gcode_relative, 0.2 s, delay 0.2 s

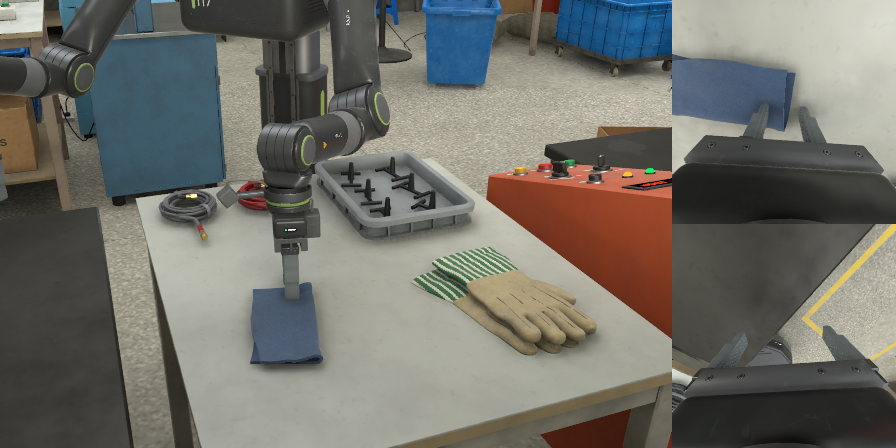R 641 -234 69, 0 0 -100, 0 -100 0, 110. L 614 382 16, 10 6 -99, -85 -52 -12, 44. Camera 1412 830 570, -81 -38 -45, -42 91 0

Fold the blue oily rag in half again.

T2 G91 G1 X3.2 Y2.4 Z-0.2 A0.0 B0.0 C0.0 S25.9
